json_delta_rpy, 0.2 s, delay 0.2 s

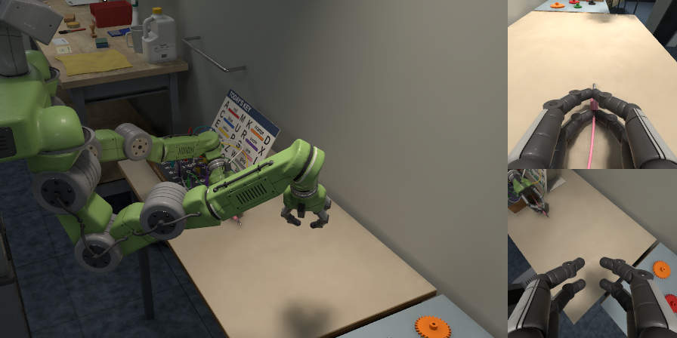R 585 -338 303, 34 40 -85, 76 -65 0, 21, tips 19 -18 147, 18 19 147, -18 18 147, -18 -19 147. L 614 137 29, 1 -80 -59, -100 -1 1, 0, tips 18 4 147, 18 -6 147, -18 -5 147, -18 11 147. Base. Camera -28 -1268 1051, 39 78 -49, 89 -45 1

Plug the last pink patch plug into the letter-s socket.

{"right": {"position": {"x": -0.6, "y": 0.0, "z": 0.3}, "grip": 0.16}, "left": {"position": {"x": -0.3, "y": 3.0, "z": 42.6}, "rotation": {"roll": 7.1, "pitch": 0.0, "yaw": 0.9}}}
